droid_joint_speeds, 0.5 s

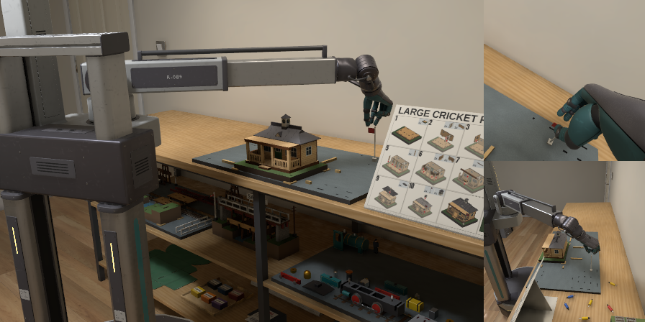R joints 62 89 309 33 -67 -42, 541 -691 152, 8 19 -98, 92 -40 0, 15, tips 15 33 122, 24 62 123, 6 63 123, -9 31 79, -19 33 71. Torso joints 715. Base. Camera -1293 -1067 550, 87 41 -27, 41 -91 -5

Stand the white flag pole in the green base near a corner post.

[0.00, -0.06, 0.002, 0.01, 0.05, -0.03, 0.84, 0.000, 0.000, 0.000, 0.000, 0.000, 0.000, 0.000, 0.000, 0.000, 0.000, 0.000, 0.000, 0.000, 0.000, 0.000, 0.000, 0.000, 0.000, 0.000]
